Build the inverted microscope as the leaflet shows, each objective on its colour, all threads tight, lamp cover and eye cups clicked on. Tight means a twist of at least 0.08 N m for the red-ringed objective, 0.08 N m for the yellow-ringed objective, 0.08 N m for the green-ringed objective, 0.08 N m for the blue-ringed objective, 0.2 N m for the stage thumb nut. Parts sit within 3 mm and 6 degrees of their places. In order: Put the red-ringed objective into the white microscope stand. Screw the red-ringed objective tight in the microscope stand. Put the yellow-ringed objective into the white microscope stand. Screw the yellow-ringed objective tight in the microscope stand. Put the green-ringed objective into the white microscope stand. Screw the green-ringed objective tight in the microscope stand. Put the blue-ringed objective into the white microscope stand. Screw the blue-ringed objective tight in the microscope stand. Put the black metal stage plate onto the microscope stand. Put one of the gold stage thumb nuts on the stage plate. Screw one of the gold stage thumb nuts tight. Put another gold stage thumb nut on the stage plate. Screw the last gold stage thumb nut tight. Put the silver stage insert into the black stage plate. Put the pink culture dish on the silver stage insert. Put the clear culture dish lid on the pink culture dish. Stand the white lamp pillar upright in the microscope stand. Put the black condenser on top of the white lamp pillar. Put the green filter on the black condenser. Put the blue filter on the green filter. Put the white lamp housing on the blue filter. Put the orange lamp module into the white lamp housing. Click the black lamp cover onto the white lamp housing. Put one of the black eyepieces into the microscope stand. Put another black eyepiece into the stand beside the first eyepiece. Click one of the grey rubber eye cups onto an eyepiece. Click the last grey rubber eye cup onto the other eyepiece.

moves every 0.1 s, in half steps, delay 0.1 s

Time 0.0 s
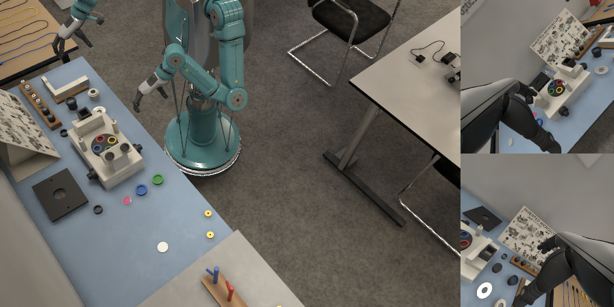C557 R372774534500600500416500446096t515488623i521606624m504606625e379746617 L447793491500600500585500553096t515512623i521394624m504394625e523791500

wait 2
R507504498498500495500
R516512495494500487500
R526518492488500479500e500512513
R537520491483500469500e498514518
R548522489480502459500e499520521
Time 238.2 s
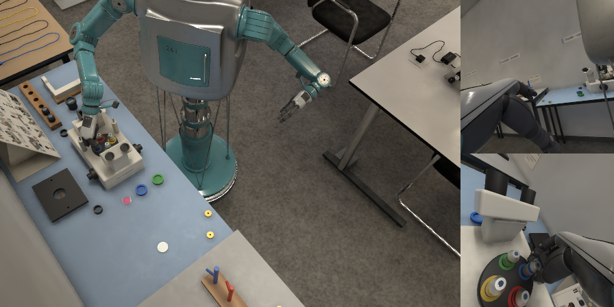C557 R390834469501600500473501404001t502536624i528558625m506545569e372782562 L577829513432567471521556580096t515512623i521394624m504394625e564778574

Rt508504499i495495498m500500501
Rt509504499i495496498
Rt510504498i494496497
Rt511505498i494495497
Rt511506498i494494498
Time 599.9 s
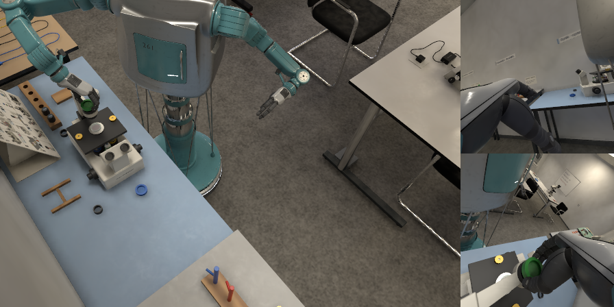C557 R392788482501600499594498466040t515517624i521572625m504572626e327739547 L555829517432567470520556581096t515512623i521394624m504394625e542778578

hold
Rt501509499i499494499m500495498
hold
hold
Rt500510499
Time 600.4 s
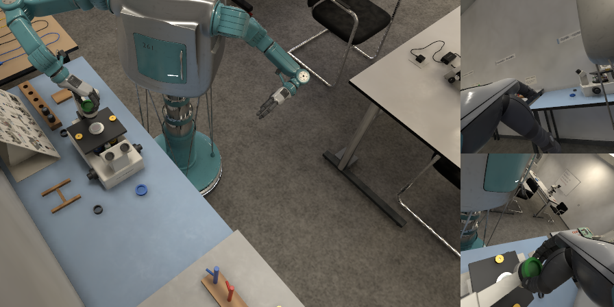C557 R392789482501600499594498466040t516516624i521572625m504572625e327739547 L555829517432567470520556581096t515512623i521394624m504394625e542778578

hold
hold
Rt500505500i500497500m500498500
Rt500501500i500501500m500500501
Rt500499500m500501500
Rt500498500i500502500m500502500
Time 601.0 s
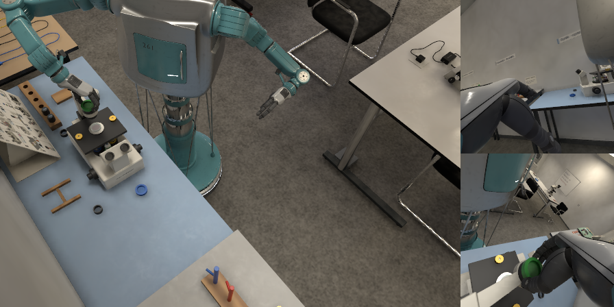C557 R392789482501600499594498466042t516515625i521573626m504573626e327739547 L555829517432567470520556581096t515512623i521394624m504394625e542778578

Rt500498500i500502500m500502499
Rt500497500i500503500m500503500
Rt500493500i500510500m500510500
Rt499495500
Rt499497500
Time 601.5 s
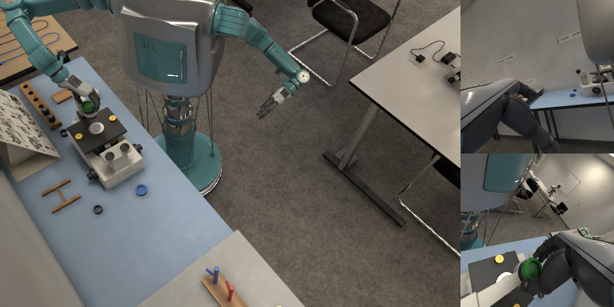C557 R392789482501600499594498466057t516509625i521581626m504582626e327739547 L555829517432567470520556581096t515512623i521394624m504394625e542778578

hold
Rt500501500
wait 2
R500486500
R503468497500502500500
R512456489500508500500
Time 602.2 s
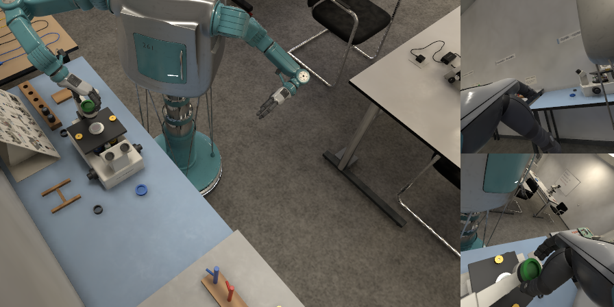C557 R392786481501600499594498466059t515509625i521584626m504584626e327738546 L555829517432567470520556581096t515512623i521394624m504394625e542778578

R526450479500516500500
R544442464502526501500
R557434450502532501500e516484429
R564434442501536498500e524480417
R566440438501538498500e532478414
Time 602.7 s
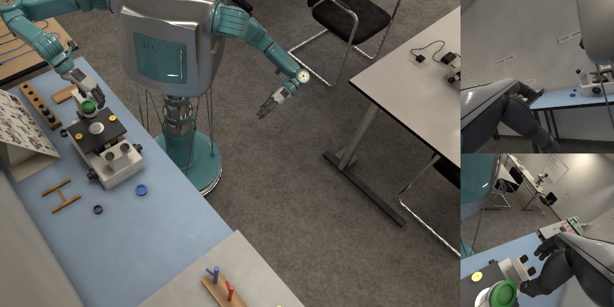C557 R404770471501600500583499445059t515509625i521584626m504584626e331735532 L555830517432567470520556581096t515512623i521394624m504394625e542778578

R568448437500540500500
R568456437500540500500
R570472437498540499500
R570486437498538499500
R566510442500538500500
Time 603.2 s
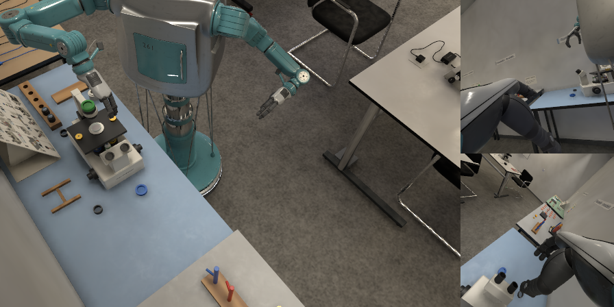C557 R422760454501600500558499419059t516509625i521584626m504584626e345729508 L555829517433567470520556581096t515512623i521394624m504394625e542778578

R562534447500540500500
R553558455498540499500
R542574464498540499500
R530586474500540500500
R524590481500538500500e543542479
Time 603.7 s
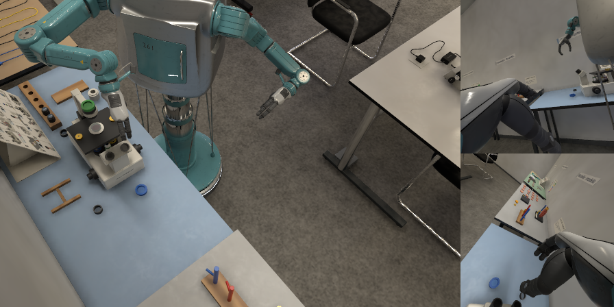C557 R435775443501600500525500403059t516510625i521584626m504584626e360736495 L555829517433567470520556581096t515512623i521394624m504394625e542778578

R518594485500538500500
R512594489500538500500
R510596491500540500500
R508598490500540500500
R505602491500538500500e545554498
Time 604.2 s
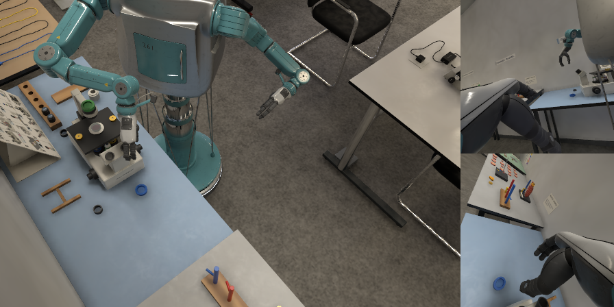C557 R438800439501600500490500401059t516510625i521584626m504584626e372750492 L555829517433567470520556581096t515512623i521394624m504394625e542778578

R503604492499538502500e546552501
R500604494499538502500e551556507
R499608496500538500500e552558514
R498610495500538500500e556556517
R498610495500534500500e559554518
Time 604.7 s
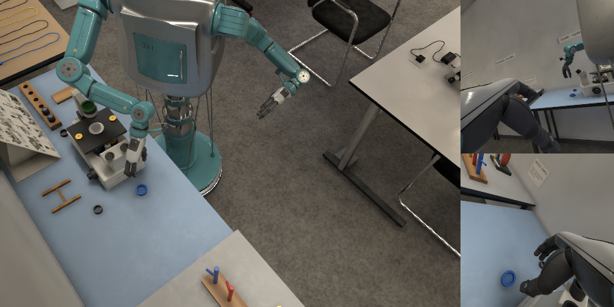C557 R438828437500600501456501410059t516510625i521584626m504584626e386765494 L555829517433567470520556581096t515512623i521394624m504394625e542778578

R498598495498522499500e551542517
R498580495498512499500
R496556494
R497538497
R499520497
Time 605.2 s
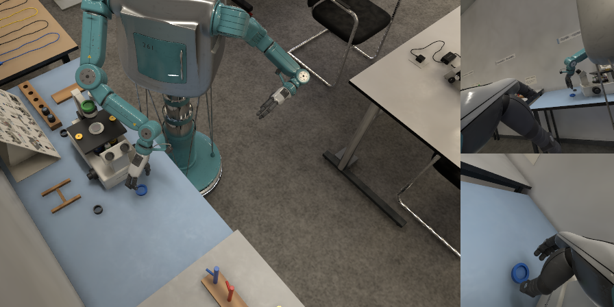C557 R437847436501600500446500416059t516510625i521584626m504584626e396772498 L555829517432567470520556581096t515512623i521394624m504394625e542778578

hold
R500500500
hold
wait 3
R495520496t500497500i500504500m500503500e511518512
R492540493e523530520
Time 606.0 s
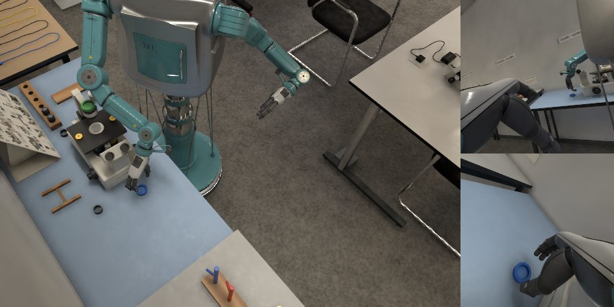C557 R437848436501600500446500416059t516509625i521584626m504584626e397774499 L555829517432567470520556581096t515512623i521394624m504394625e542778578

R494548494501500503500i500503500
R496542494
R499536497
R500530500
R499522502
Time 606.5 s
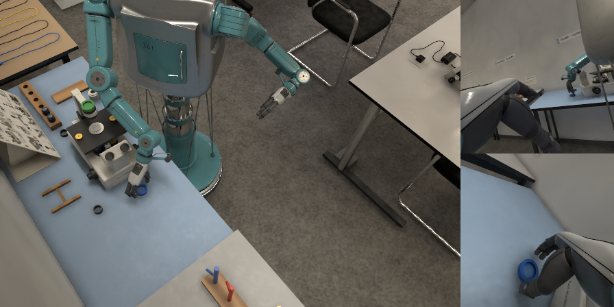C557 R436860435500600501446501416065t515507625i521587626m504587626e405778502 L555829517433567470520556581096t515512623i521394624m504394625e542778578

R501516503
hold
R500504500
hold
hold
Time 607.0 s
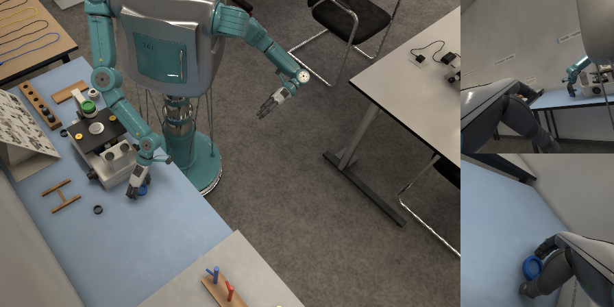C557 R436863435500600500446500416065t515507625i521587626m504587626e407778503 L555829517432567470520556581096t515512623i521394624m504394625e542778578

hold
Rt500504500i500496500m500495500
hold
Ri500496500m500495500
Rt500504500i500496500m500495500
Ri500495500m500495500
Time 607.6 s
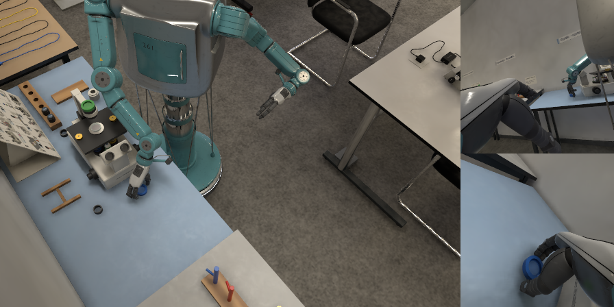C557 R436863435500600500446500416057t516510625i521583626m504582626e407778503 L555829517432567470520556581096t515512623i521394624m504394625e542778578

Rt499503500m500495500
Rt499503500i500495500m500494500
Rt500504500i500495500m500494500
Rt500504500i500494500m500494500
Rt500504500i500494500m500494500
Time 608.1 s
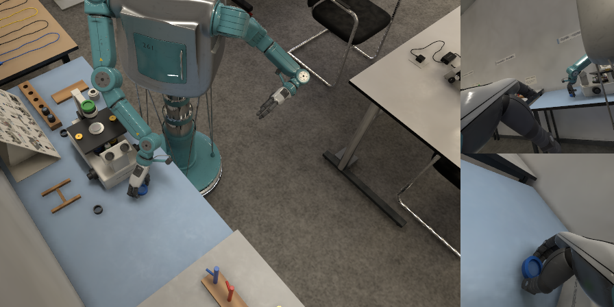C557 R436863435500600500446500416044t515515625i521575626m504573626e407778503 L555829517432567470520556581096t515512623i521394624m504394625e542778578

Rt500499500i500494500m500499500
Rt500504499i500498499m500498499
Rt501510499i500496499m500498499
Rt501516497i500494498m500496498
Rt501515498i500493499
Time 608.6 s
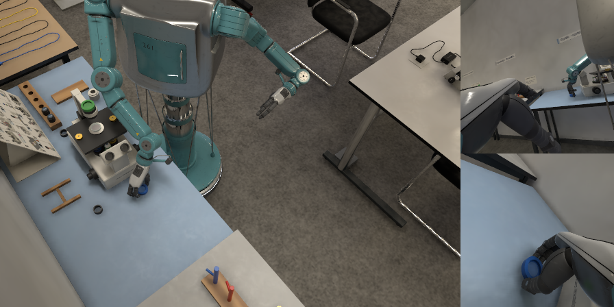C557 R436863435500600500446500416041t515516624i521573625m504572626e406778503 L555829517432567470520556581096t515512623i521394624m504394625e542778578

Rt501515497i499491498m501494498
Rt501514498
hold
hold
R503484499
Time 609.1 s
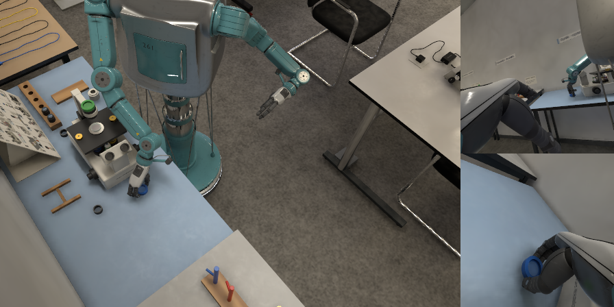C557 R436863435500600500446500416041t515516624i521573625m504572625e407778503 L555829517432567470520556581096t515512623i521394624m504394625e542778578

R507466498
R523456495
R543450491
R560434487500498500500
R564420486500494500500e519468475
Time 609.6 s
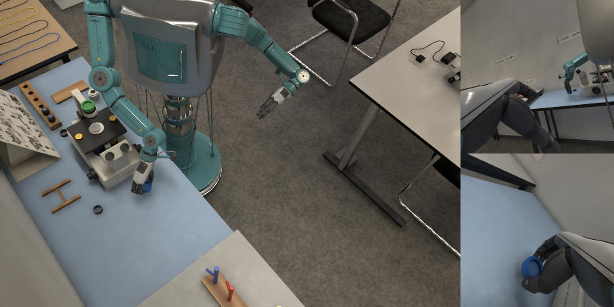C557 R444850433500600500446500416041t515516624i521573625m504572625e407775500 L555829517432567470520556581096t515512623i521394624m504394625e542778578

R556408490500484500500e499464472
R546402495500472500500e477464473
R531394496500468500500e463462473
R520390498502466501500e455458472
R508388503502464501500e445456475
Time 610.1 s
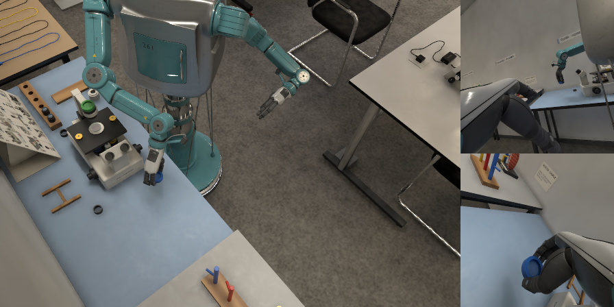C557 R455823431500600500467500405041t515516624i521573625m504572625e401765493 L555830517432567470520556581096t515512623i521394624m504394625e542778578

R494390506500462500500e438454479
R480394510501462498500e429452484
R470398515503462499500
R462406519502462501500
R454414522500462500500
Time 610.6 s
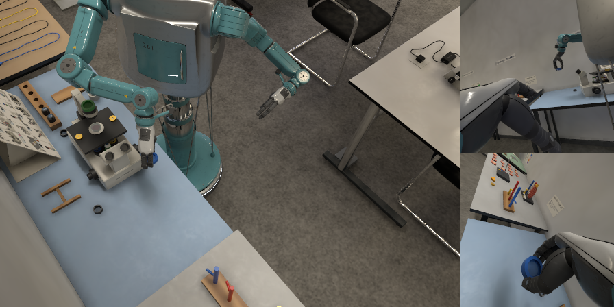C557 R450796435500600500502500400041t515516624i521573625m504571625e382753490 L555829517432567470520556581096t515512623i521394624m504394625e542778578

R446422528500462500500
R440428534502462501500
R433436541502464501500e411462533
R429442546503464499500e409464543
R422448549503462499500e409470556
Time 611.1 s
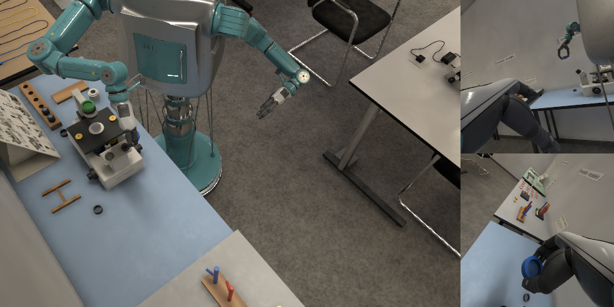C557 R434777445500600499536499407041t515516624i521573625m504571625e360744497 L555829517432567470520556581096t515512623i521394624m504394625e542778578

R417456552503462499500e412474567
R414464555502462501500
R412474561502462501500
R412488567503464499500t500514498i500491499
R413502570501466498500
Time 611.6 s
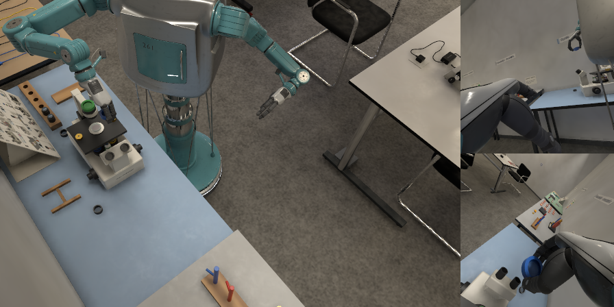C557 R412769461499600499566500424041t515516624i521573625m504571625e338739518 L555829517432567470520556581096t515512623i521394624m504394625e542778578

R417516569501468498500
R422528568503470499500
R432542563502482501500
R443554556502492501500
R462552542
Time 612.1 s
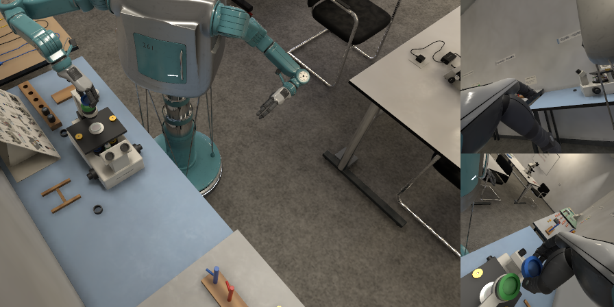C557 R393777478500600499580500440040t515516624i521573626m504571625e327738546 L555829517432567470520556581096t515512623i521394624m504394625e542778578

R479544525
R492526510
hold
hold
hold
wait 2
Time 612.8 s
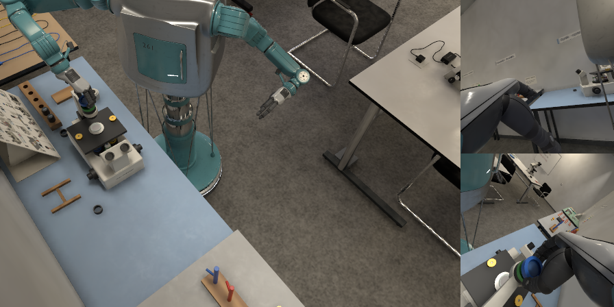C557 R391783482500600500580500440040t515516624i521572626m504571625e327738551 L555829517432567470520556581096t515512623i521394624m504394625e542778578

hold
R503502499499500502500
R504504495499500504500
R506506496500500506500
R503506497500500506500
R503506499
R503508499
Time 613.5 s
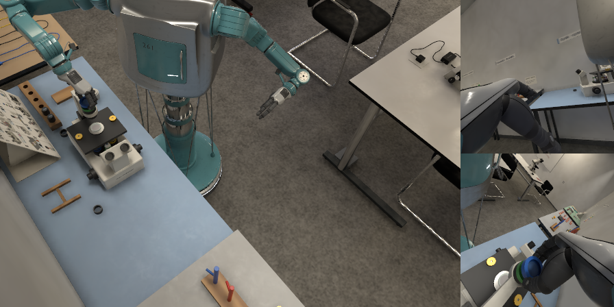C557 R391784481496600499580503440040t515516624i521573626m504571625e327739549 L555829517432567470520556581096t515512623i521394624m504394625e542778578

hold
R500506500
hold
R500506500
hold
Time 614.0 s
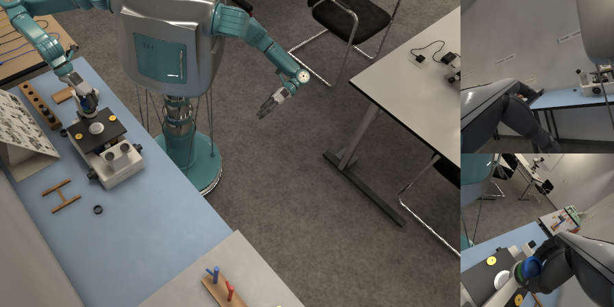C557 R392786481496600499580503440040t515516624i521572626m504571625e327739549 L555829517432567470520556581096t515512623i521394624m504394625e542778578

hold
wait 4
R499500502
R497500501
Rt502515498m500495499
hold
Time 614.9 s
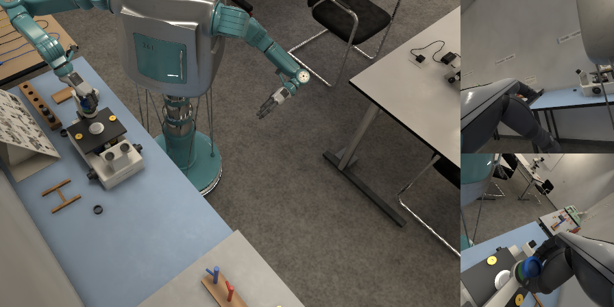C557 R391786481496600499580503440040t515516624i521573626m504571625e327739549 L555829517432567470520556581096t515512623i521394624m504394625e542778578

hold
Rt500507499i500495499m500497499
Rt499500500i500499500m501500500
Rt499499500i500501500m500501500
Rt500499500i500502500m500502500
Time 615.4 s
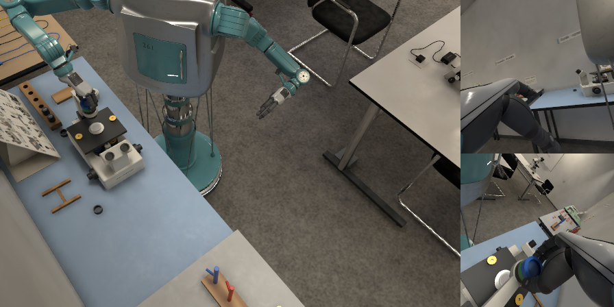C557 R391786481496600499580503440042t515515624i522573626m504572625e327739549 L555829517432567470520556581096t515512623i521394624m504394625e542778578

Rt500499500i500503500m500503500
Rt500498500i500503500m500503500
Rt500492500i500509500m500510500
Rt500494500i500509500m500510500
Rt500497500
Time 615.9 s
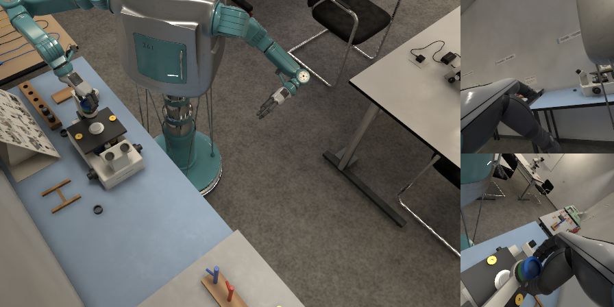C557 R391786481496600499580503440058t515509625i522582626m504581626e327739549 L555829517432567470520556581096t515512623i521394624m504394625e542778578

hold
hold
hold
R500486500
R499470502500498500500
R500456506500488500500
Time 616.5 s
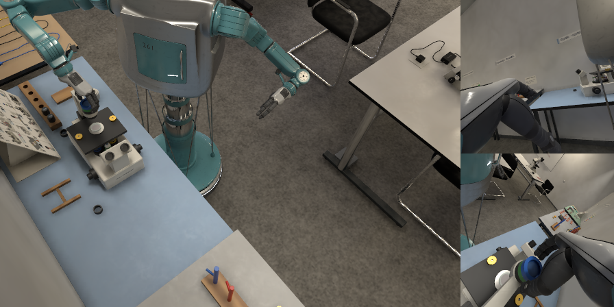C557 R391784481496600499580503440060t515509624i522585626m504585625e327738549 L555829517432567470520556581096t515512623i521394624m504394625e542778578

R501448509500476500500
R502444513502468501500
R506444519502464501500
R514448522500462500500e500484481
R519456524500462500500
